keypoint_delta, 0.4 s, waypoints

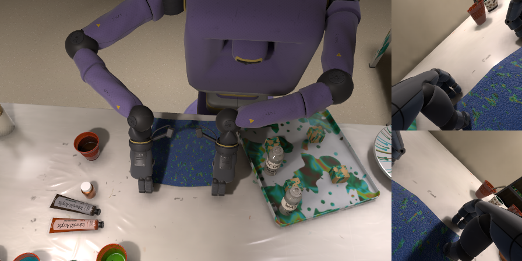R -136 933 457, 0 100 3, -7 3 -100, 39, tips 17 13 105, 26 67 107, 7 67 107. L 66 933 449, -1 100 3, 5 -3 100, 39, tips 17 -13 105, 26 -68 106, 7 -68 106. Camera 949, 0 83 56, 100 0 0

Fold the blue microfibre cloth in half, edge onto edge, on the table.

R500504500499501495500501509t500505500i500495500m500495500 L500505500500499493500499506t500495500i500504500m500505500
